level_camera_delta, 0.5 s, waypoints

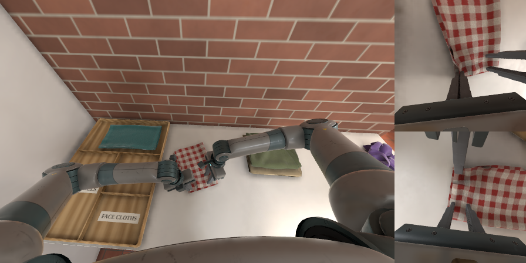R 59 752 291, -16 99 -5, -30 0 95, 34. L -42 749 239, 26 96 8, 92 -28 28, 3. Base. Head -7 51. Camera 1577, 0 78 63, 100 0 0

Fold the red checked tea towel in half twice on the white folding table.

R509480499501500497502 L491504496503500490520 B500500500
